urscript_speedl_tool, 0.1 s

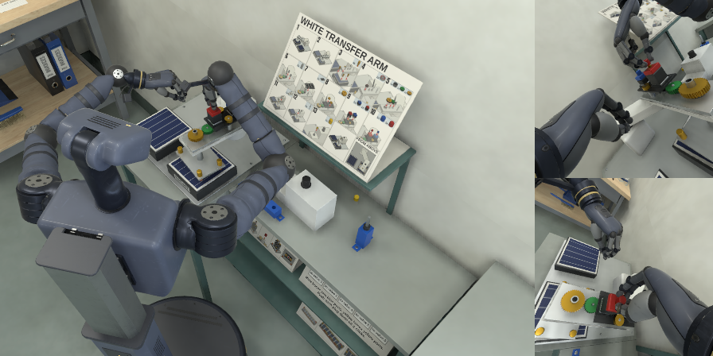R -194 1055 1152, 0 100 0, -35 0 94, 9, tips 15 35 124, 24 58 125, 7 60 125, -10 40 61, -21 40 55. L -313 1114 1248, 51 85 9, -84 52 -13, 0, tips 11 -40 124, 23 -48 125, 6 -51 125, -10 -41 61, -22 -40 55. Base. Camera 2101, -1 78 62, 100 2 0

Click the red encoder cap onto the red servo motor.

speedl(in_tool([0.000, -0.006, -0.042, -0.02, 0.18, 0.00]), a=5) # right
rq_move(255) # right
set_thumb([0.000, 0.000, 0.000]) # right
set_index([0.000, 0.000, 0.000]) # right
set_middle([0.000, 0.000, 0.000]) # right
set_ring([0.001, 0.005, -0.016]) # right
set_little([-0.003, 0.001, -0.014]) # right
speedl(in_tool([0.000, 0.000, 0.000, 0.00, 0.00, 0.00]), a=5) # left
rq_move(255) # left
set_thumb([0.000, 0.000, 0.000]) # left
set_index([0.000, 0.000, 0.000]) # left
set_middle([0.000, 0.000, 0.000]) # left
set_ring([0.000, 0.000, 0.000]) # left
set_little([0.000, 0.000, 0.000]) # left
set_base([0.000, 0.000, 0.00])
